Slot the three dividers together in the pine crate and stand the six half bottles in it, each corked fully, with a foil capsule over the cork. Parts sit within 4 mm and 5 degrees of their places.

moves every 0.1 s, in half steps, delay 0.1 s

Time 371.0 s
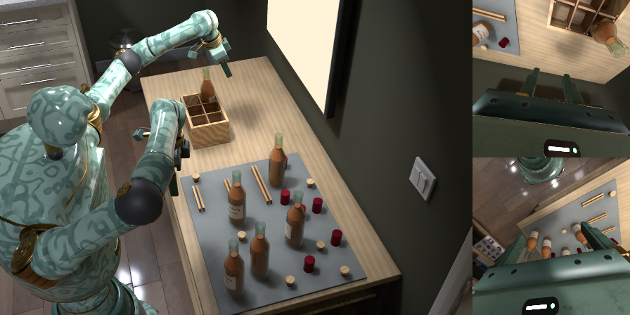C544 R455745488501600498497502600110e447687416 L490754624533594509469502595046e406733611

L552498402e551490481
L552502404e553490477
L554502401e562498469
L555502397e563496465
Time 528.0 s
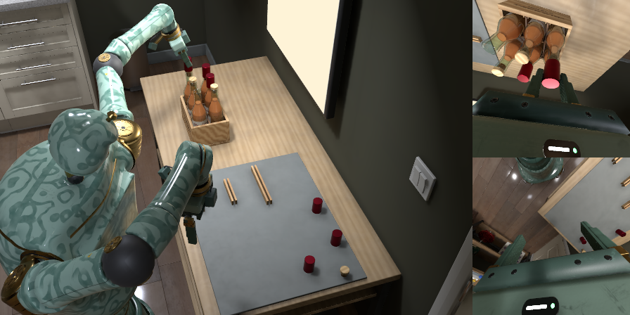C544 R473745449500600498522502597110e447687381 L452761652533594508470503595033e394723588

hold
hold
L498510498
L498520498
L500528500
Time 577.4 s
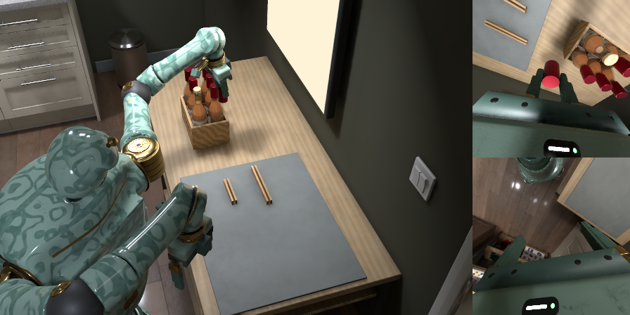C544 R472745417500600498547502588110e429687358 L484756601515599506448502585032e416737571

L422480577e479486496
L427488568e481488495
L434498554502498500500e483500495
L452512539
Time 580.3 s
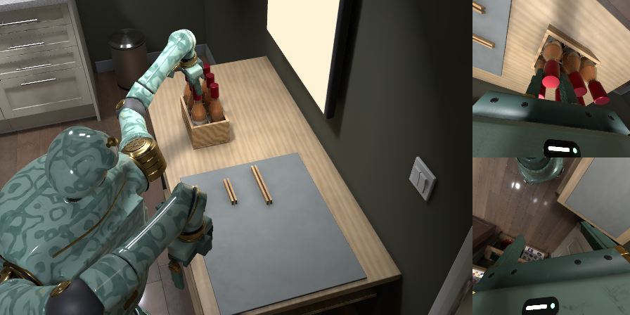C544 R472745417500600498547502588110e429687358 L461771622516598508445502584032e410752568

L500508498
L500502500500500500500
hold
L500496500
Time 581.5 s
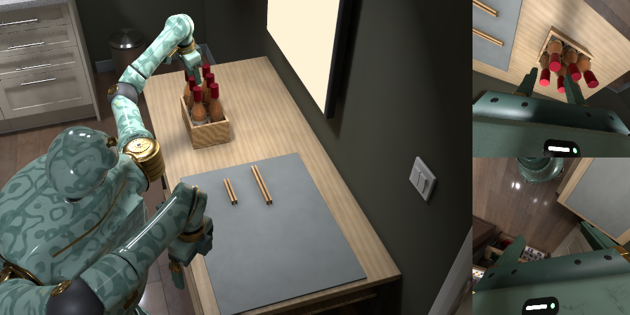C544 R472745417500600498547502588110e429687358 L460753617515599508445501583052e406737568

L492478465e483494493
L496490476e493508497
Le500508500
L497500496
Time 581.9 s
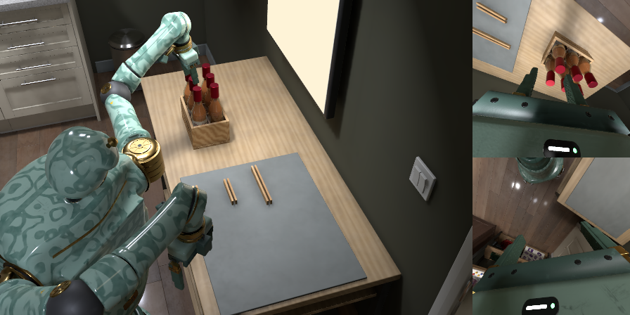C544 R472745417500600498547502588110e429687358 L459749610515599508445501584052e402734567

hold
hold
hold
hold
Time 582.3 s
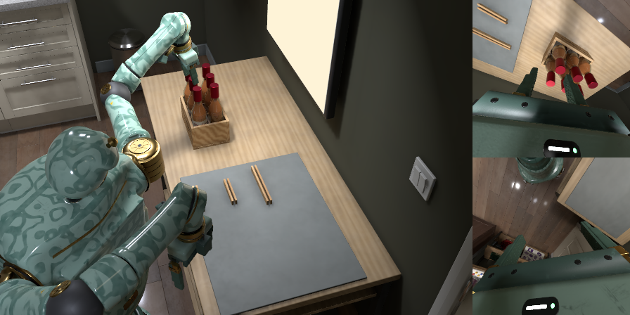C544 R472745417500600498547502588110e429687358 L458749610515599508445502584052e401735566

hold
hold
hold
hold
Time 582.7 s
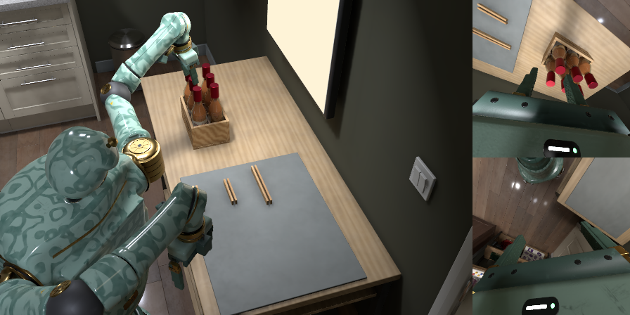C544 R472745417500600498547502588110e429687358 L458749610515599508445502584052e401735566

hold
hold
hold
hold
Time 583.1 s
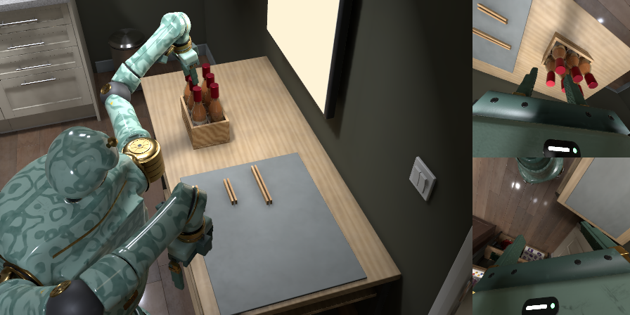C544 R472745417500600498547502588110e429687358 L458749610515599508445502584052e401735566

done
